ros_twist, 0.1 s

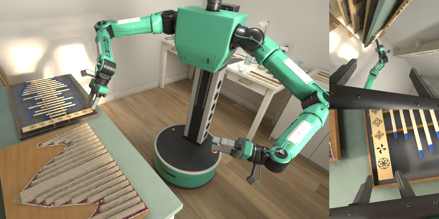R 656 -295 58, 48 -14 -87, -28 -96 0, 47. L 566 337 126, 26 -96 -8, 57 8 82, 110. Base. Camera 1116 455 628, -69 -45 -57, -59 80 8

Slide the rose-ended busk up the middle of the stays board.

right_twist: {linear: {x: 0.004, y: -0.013, z: 0.000}, angular: {x: 0.00, y: 0.00, z: 0.00}}
right_gripper: {position: 0.047}
left_twist: {linear: {x: -0.007, y: -0.006, z: 0.009}, angular: {x: 0.00, y: 0.00, z: 0.00}}
left_gripper: {position: 0.110}
cmd_vel: {linear: {x: 0.000, y: 0.000}, angular: {z: 0.00}}
